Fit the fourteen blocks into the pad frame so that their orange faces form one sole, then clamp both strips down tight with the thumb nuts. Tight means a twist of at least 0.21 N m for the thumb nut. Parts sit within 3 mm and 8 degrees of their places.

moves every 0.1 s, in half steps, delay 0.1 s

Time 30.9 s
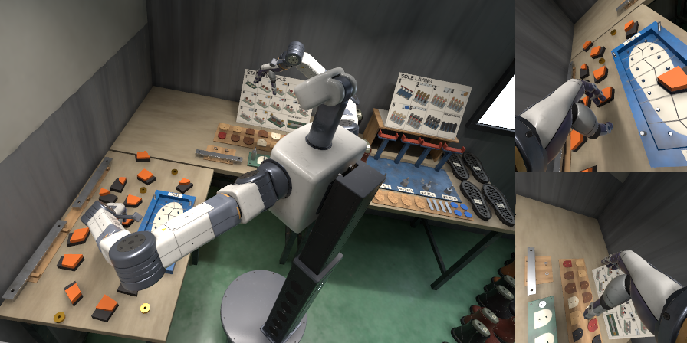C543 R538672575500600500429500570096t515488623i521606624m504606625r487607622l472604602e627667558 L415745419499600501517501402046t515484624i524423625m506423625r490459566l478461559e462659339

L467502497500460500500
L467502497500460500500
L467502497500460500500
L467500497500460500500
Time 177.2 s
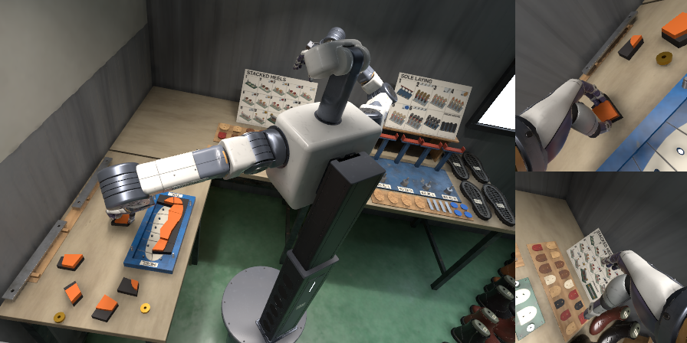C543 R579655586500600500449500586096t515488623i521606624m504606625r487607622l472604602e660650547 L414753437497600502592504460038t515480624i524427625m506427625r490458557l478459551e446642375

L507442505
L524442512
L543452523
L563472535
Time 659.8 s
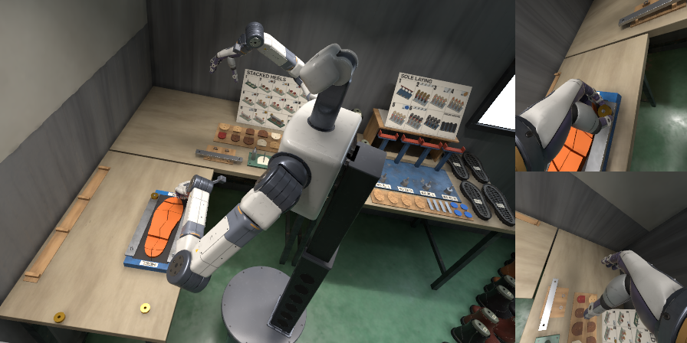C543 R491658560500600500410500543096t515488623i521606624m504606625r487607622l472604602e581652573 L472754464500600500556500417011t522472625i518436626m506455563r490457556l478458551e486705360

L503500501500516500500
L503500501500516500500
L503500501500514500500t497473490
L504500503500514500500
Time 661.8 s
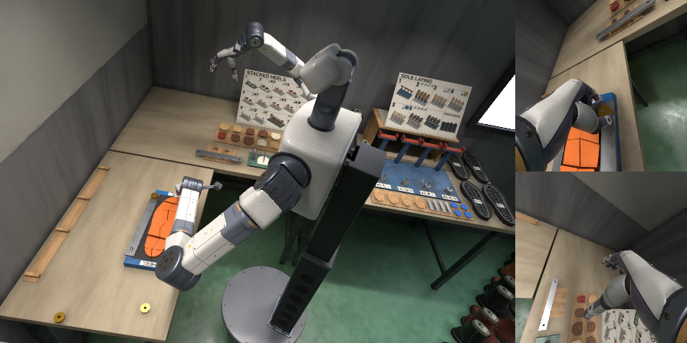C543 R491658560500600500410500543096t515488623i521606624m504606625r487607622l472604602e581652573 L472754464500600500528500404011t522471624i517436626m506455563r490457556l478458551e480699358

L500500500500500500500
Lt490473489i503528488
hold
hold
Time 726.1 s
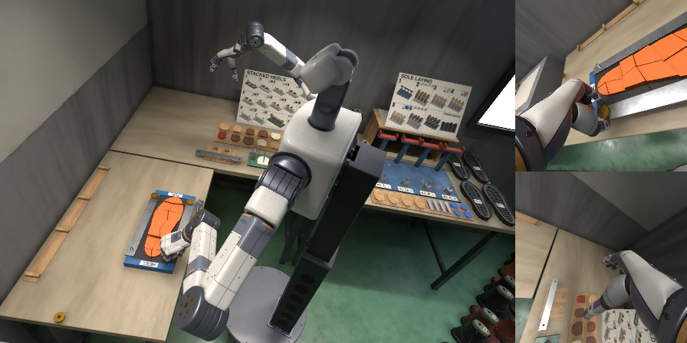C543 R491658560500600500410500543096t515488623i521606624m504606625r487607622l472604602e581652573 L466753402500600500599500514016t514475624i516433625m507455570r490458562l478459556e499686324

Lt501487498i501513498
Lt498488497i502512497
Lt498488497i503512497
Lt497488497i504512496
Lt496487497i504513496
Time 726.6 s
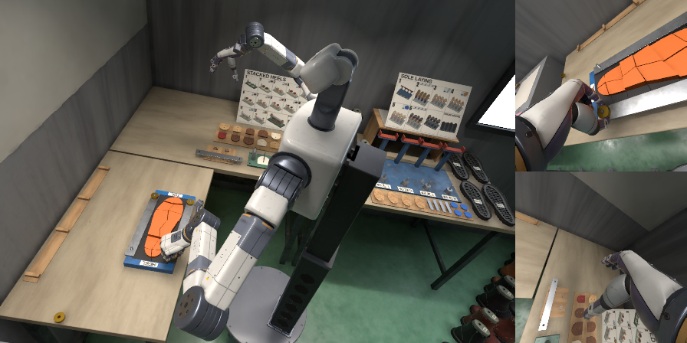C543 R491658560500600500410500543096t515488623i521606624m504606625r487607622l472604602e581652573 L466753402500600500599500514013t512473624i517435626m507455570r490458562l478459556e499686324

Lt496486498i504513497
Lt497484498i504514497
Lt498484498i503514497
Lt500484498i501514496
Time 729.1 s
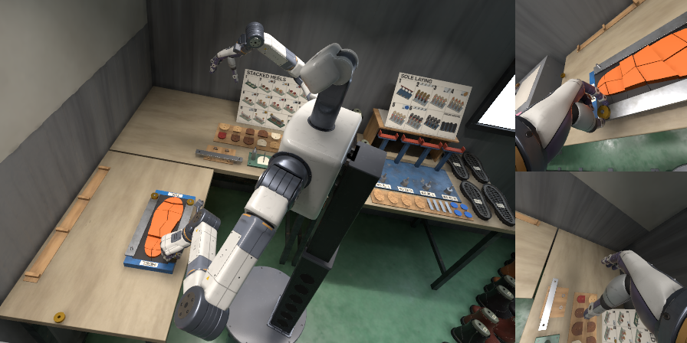C543 R491658560500600500410500543096t515488623i521606624m504606625r487607622l472604602e581652573 L466753402500600500599500514006t502468624i527439626m507455570r490458562l478459556e499686324

Lt495502500i504498500
hold
Lt501505500i499495500
Lt508508500i492492500
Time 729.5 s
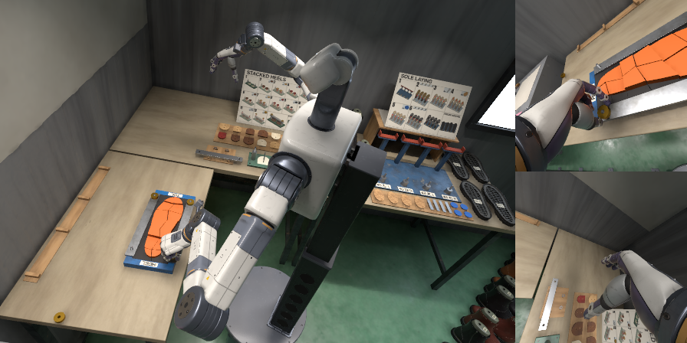C543 R491658560500600500410500543096t515488623i521606624m504606625r487607622l472604602e581652573 L466753402500600500599500514007t496469624i532439626m507455570r490458562l478459556e499686324

Lt514509500i486492500
Lt514506500i486494500
Lt510500500i492501500
Lt505492499i497509499
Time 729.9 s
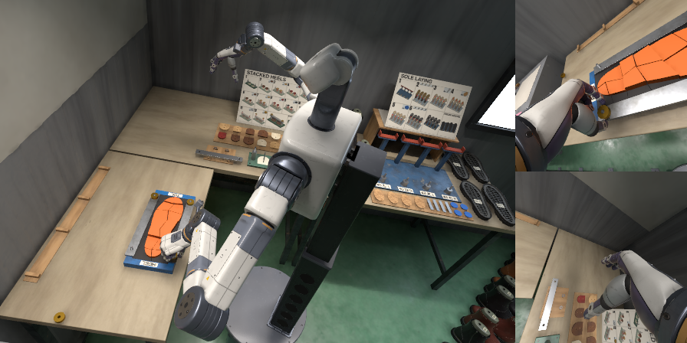C543 R491658560500600500410500543096t515488623i521606624m504606625r487607622l472604602e581652573 L466753402500600500599500514020t512478624i517430626m507455570r490458562l478459556e499686324

Lt502486498i500514498
Lt499487498i502513497
Lt498489498
Lt497488497i503512496
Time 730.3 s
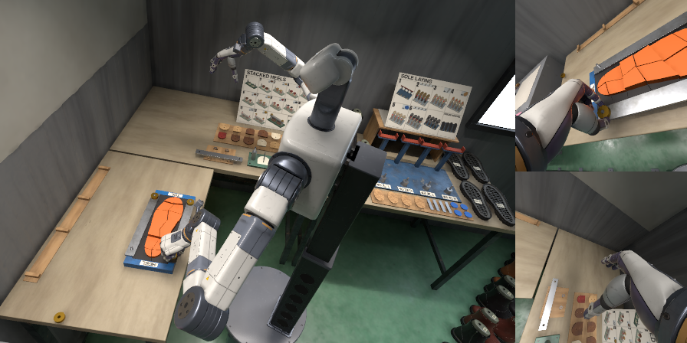C543 R491658560500600500410500543096t515488623i521606624m504606625r487607622l472604602e581652573 L466753402500600500599500514013t514473624i516435626m507455570r490458562l478459556e499686324

Lt497488497i504513496
Lt497487497i505513496
Lt497486498i504513497
Lt498485498i503514497
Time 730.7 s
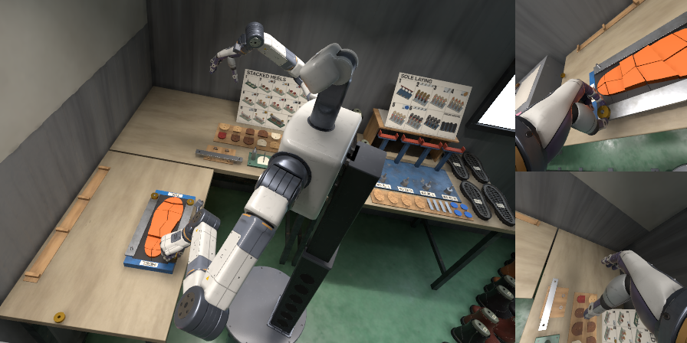C543 R491658560500600500410500543096t515488623i521606624m504606625r487607622l472604602e581652573 L466754402500600500599500514011t508472624i522436625m507455570r490458562l478459556e499686324

Lt499485499i501514497
Lt501485498i500514496
Lt496497500i503503500
L499502498t495500500i504500500
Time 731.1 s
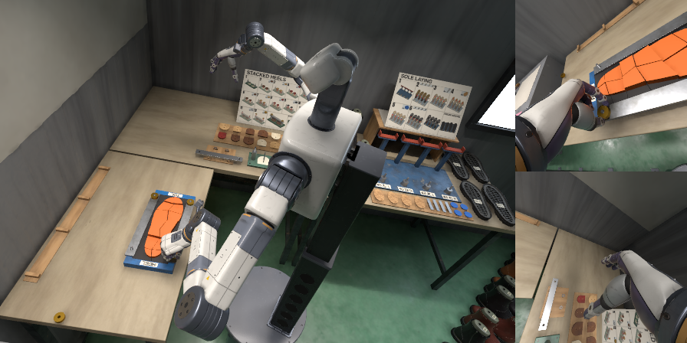C543 R491658560500600500410500543096t515488623i521606624m504606625r487607622l472604602e581652573 L467753402500600500599500514004t501467624i528441626m507455570r490458562l478459556e499686324

Lt495502500i505498500
Lt499504500i502496500
Lt505507500i495493500
Lt513509500i488491500
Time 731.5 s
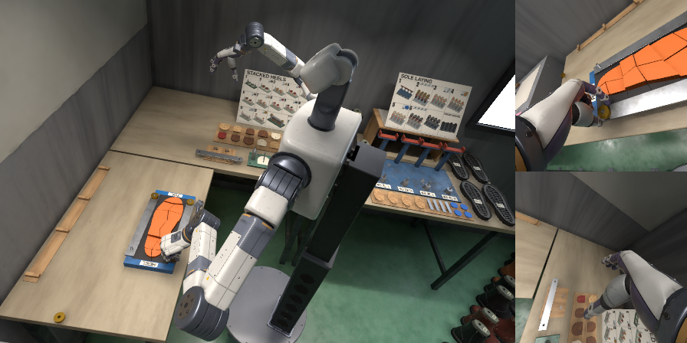C543 R491658560500600500410500543096t515488623i521606624m504606625r487607622l472604602e581652573 L466754401500600500599500514009t497470625i532438626m507455570r490458562l478459556e499686324

Lt515507500i485493500
Lt512502499i489498499
Lt506495499i495506499
Lt503489498i500512498
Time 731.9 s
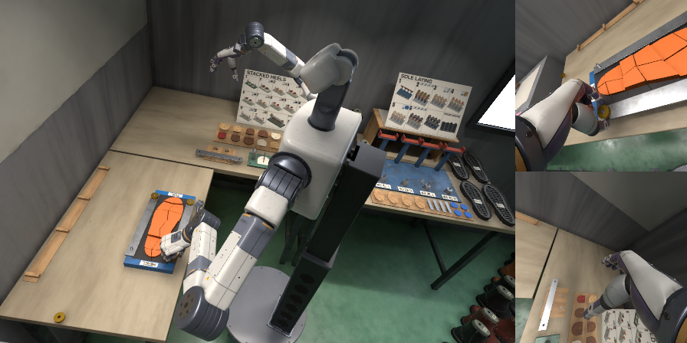C543 R491658560500600500410500543096t515488623i521606624m504606625r487607622l472604602e581652573 L466754402500600500599500514018t513476624i516431625m507455570r490458562l478459556e499686324

Lt502487498i501514498
Lt498489497
Li502512497
Lt497488497i504512496
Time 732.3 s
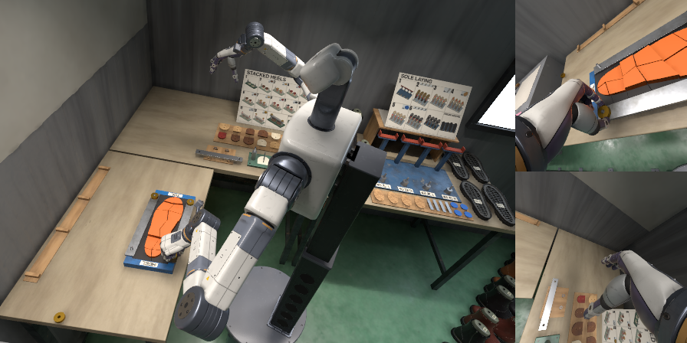C543 R491658560500600500410500543096t515488623i521606624m504606625r487607622l472604602e581652573 L466754402500600500599500514013t513473624i516435626m507455570r490458562l478459556e499686324

Lt496487497i505513496
Lt496486498i505513497
Lt496485498i504514497
Lt497484498i503514496
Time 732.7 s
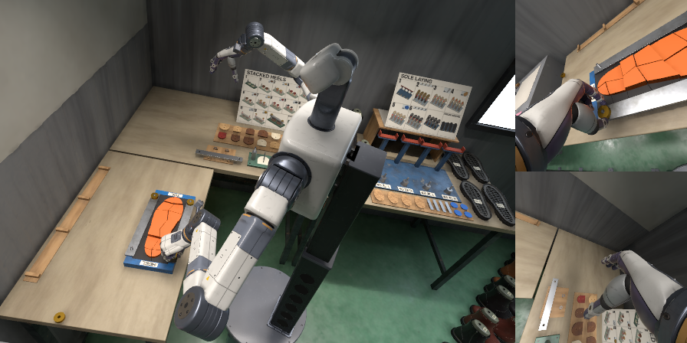C543 R491658560500600500410500543096t515488623i521606624m504606625r487607622l472604602e581652573 L466753401500600500599500514011t508471625i524437626m507455570r490458562l478459556e499686324

Lt497484498i501515496
hold
Lt499490498i499510497
Lt495496499i501501499
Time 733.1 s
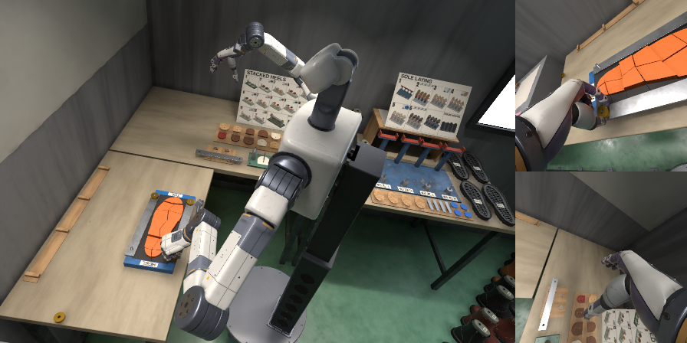C543 R491659560500600500410500543096t515488623i521606624m504606625r487607622l472604602e581652573 L467753402500600500599500514006t504469625i529442625m507455570r490458562l478459556e499686324

Lt491500499i504496500
Lt494501499i503495501
Lt502505499i498492501
Lt511508499i490492500
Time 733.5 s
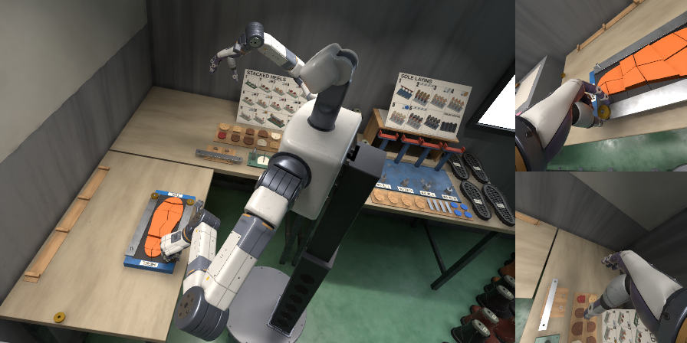C543 R491658560500600500410500543096t515488623i521606624m504606625r487607622l472604602e581652573 L466754401500600500599500514009t498470625i531437626m507455570r490458562l478459556e499686324

Lt515508500i485493500
Lt499499500i501501500
Lt499499500i502500500m500501502r500501501l500501501
Lt505501500i495498500m499501504r500502504l501501503
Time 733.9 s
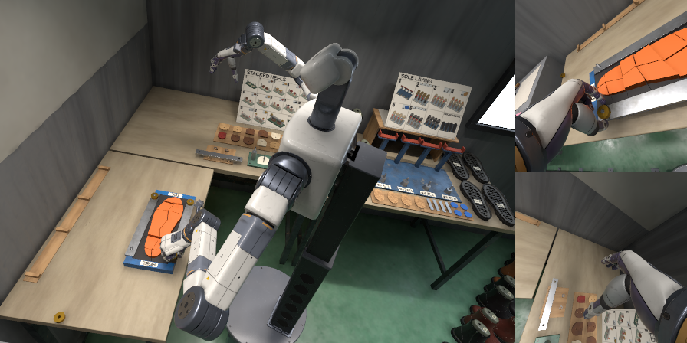C543 R491658560500600500410500543096t515488623i521606624m504606625r487607622l472604602e581652573 L466754402500600500599500514015t505474625i525433626m507455570r490458562l478460557e499686324

Lt510503500m499501504l501501503
Lt507503500
Lt503504500i497497499r500500501
hold
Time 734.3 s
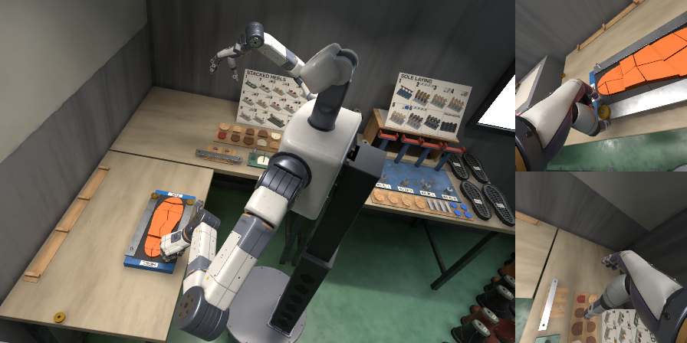C543 R491658560500600500410500543096t515488623i521606624m504606625r487607622l472604602e581652573 L466754402500600500599500514020t514477625i517429626m506456574r490460566l479461559e499686324

L499502498
hold
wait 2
L498500501
hold
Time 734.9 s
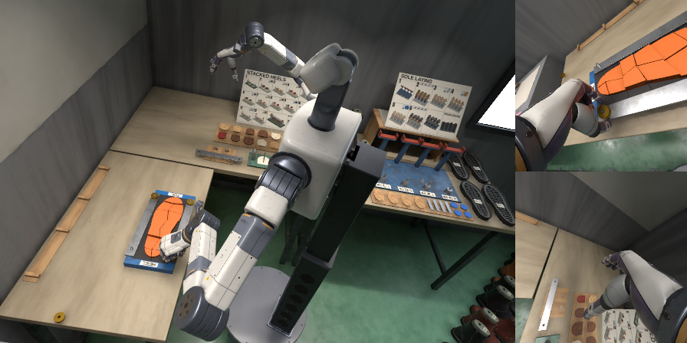C543 R491658560500600500410500543096t515488623i521606624m504606625r487607622l472604602e581652573 L466754401500600500599500514024t515480625i515427625m506456574r490460566l479461560e499686324

hold
hold
Lt500493500i500504500
hold
Lt500494500i500504500
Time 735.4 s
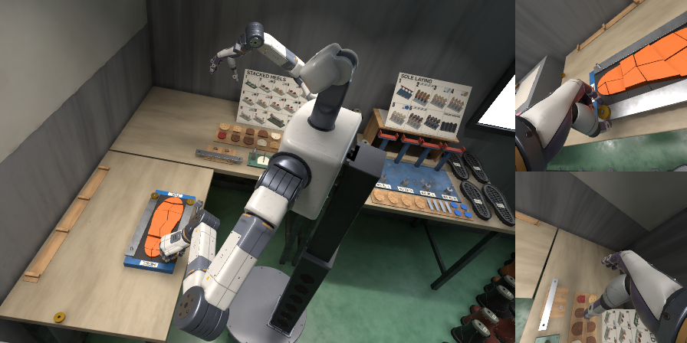C543 R491658560500600500410500543096t515488623i521606624m504606625r487607622l472604602e581652573 L466754401500600500599500514019t515477625i515428625m506456574r490460566l479461560e499686324

Lt500500499i500504500
L499500498i499504500
Li499504500
Li500505500
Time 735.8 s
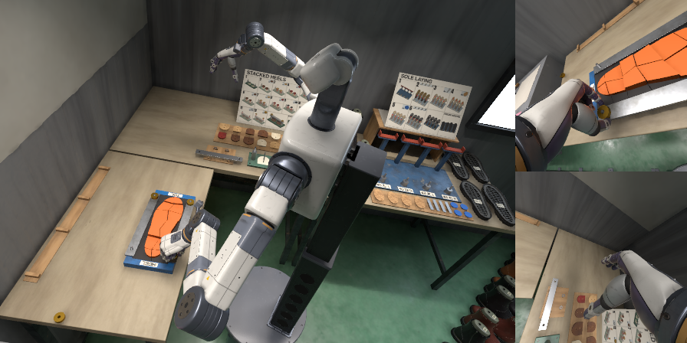C543 R491658560500600500410500543096t515488623i521606624m504606625r487607622l472604602e581652573 L466754401500600500599500514017t515477624i515433625m506456574r490460566l479461560e499686324

Lt500501500i500505500
Lt500493499i501507498
Lt502481496i503517494m500500497r500500497l500500498
Lt503472491i505526489
Lm500500497r500500497l501500497
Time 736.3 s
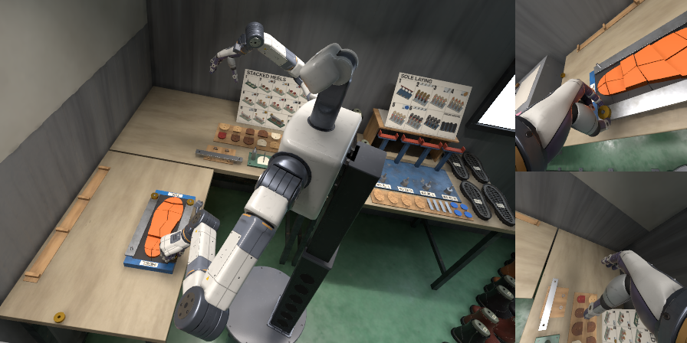C543 R491658560500600500410500543096t515488623i521606624m504606625r487607622l472604602e581652573 L466754401500600500599500514014t515475624i516436625m506456572r490460564l479461558e499685324

Lt503473491i502526489m500500497r500500497
Li498526489m500500497r500500497l501499498
Lt504474491m500500497r500500497l500500498
L501500497500500500500t506473491i503526489m500500497r500500497l500500498
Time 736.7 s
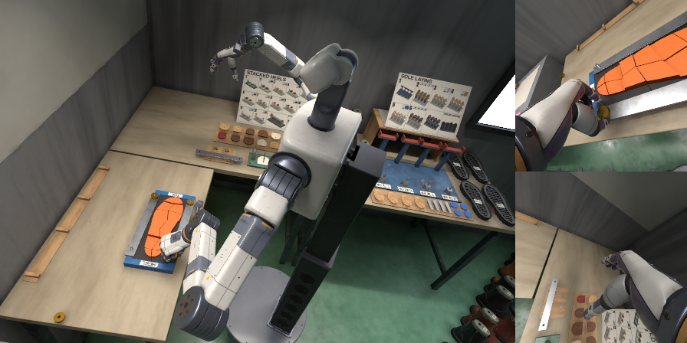C543 R491659561500600500410500543096t515488623i521606624m504606625r487607622l472604602e581652573 L466754402500600500599500513013t513474624i515437625m506456568r490460560l479460555e499686324

hold
Lm500500497r500499497l500499498
hold
hold
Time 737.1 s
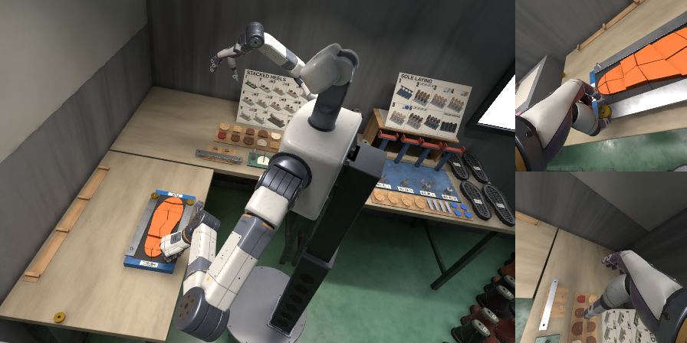C543 R491658560500600500410500543096t515488623i521606624m504606625r487607622l472604602e581652573 L466754401500600500599500514012t516474624i522437625m506456564r490459557l479460553e499685324

L499500503t504473491m500499498r500499499l500499499
hold
L499500503500504500500
L499500503500510500500t505473490i498526488r499499499l500499499
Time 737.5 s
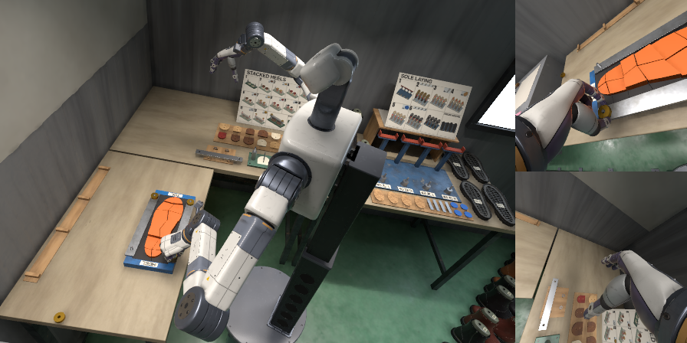C543 R491658560500600500410500543096t515488623i521606624m504606625r487607622l472604602e581652573 L466754401500600500599500513012t516474624i522437625m506455563r490458556l478459552e499685324

L499500503500514500500
L499500503500514500500t506473491
L500500500500514500500
L500500500500514500500i502525489r500499500
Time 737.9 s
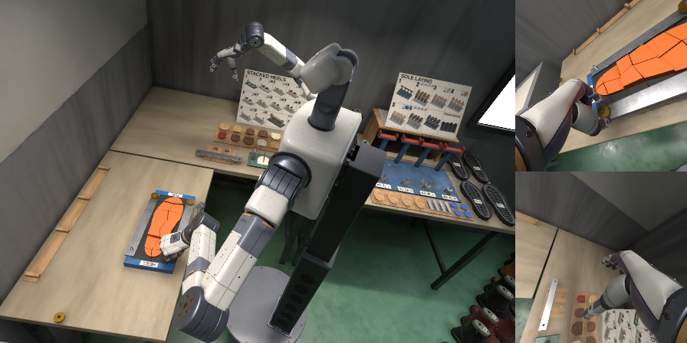C543 R491658560500600500410500543096t515488623i521606624m504606625r487607622l472604602e581652573 L466754401500600500600500504013t517474624i518437625m506455563r490458556l478458551e499683323

L500500500500514500500
L501500502500512500500
L500500500501512502500
L500500500501512502500
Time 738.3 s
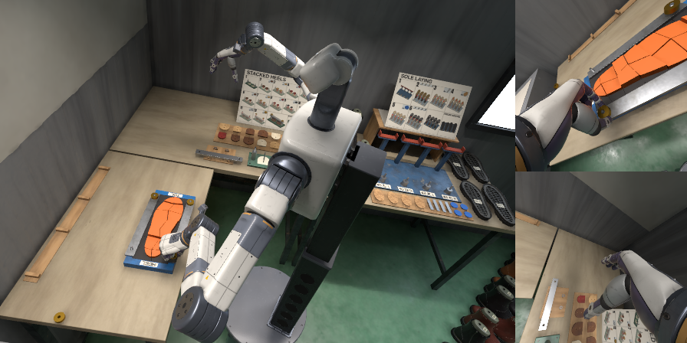C543 R491658560500600500410500543096t515488623i521606624m504606625r487607622l472604602e581652573 L466754401500600500600500493013t519474624i516437625m506455562r490457556l478458551e498679321

L502500499500512500500
L500500500500512500500t502474490i504525490
L501500502500514500500
L501500502500514500500
